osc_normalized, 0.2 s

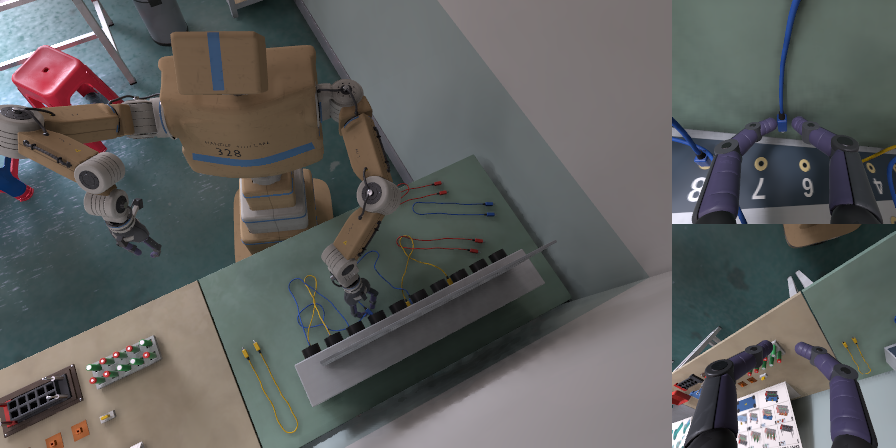R 370 -299 1083, 20 -5 -98, 26 97 0, 25, tips 0 -21 146, 0 21 146. L 547 303 816, 39 32 -87, -63 78 1, 17, tips 0 17 146, 0 -16 146. Base. Camera 730 169 2144, -34 4 -94, 11 99 1

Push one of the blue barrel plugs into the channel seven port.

[0.000, 0.000, 0.000, 0.000, 0.000, 0.000, 0.60, 0.000, 0.000, 0.000, 0.000, 0.000, 0.000, 0.000, 0.000, 0.000, 0.000, 0.000, 0.000, 1.00, 0.000, -0.011, 0.001, 0.000, 0.006, 0.000, 0.000, 0.000, 0.000]
